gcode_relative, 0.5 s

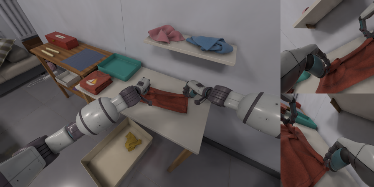R 794 -180 792, 28 13 -95, 86 40 31, 0, tips 21 53 151, 31 66 155, 6 65 154. L 754 93 808, 42 -6 -91, -90 11 -42, 0, tips 22 -54 151, 33 -69 154, 6 -66 152. Base. Head 12 48. Camera 216 16 1382, 65 14 -74, 21 -98 0

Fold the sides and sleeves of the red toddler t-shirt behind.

T1 G91 G1 X9.2 Y-1.9 Z-4.4 A0.3 B-1.3 C0.0 S0.0
T2 G91 G1 X0.6 Y0.0 Z-10.6 A-0.1 B-1.8 C0.0 S0.0
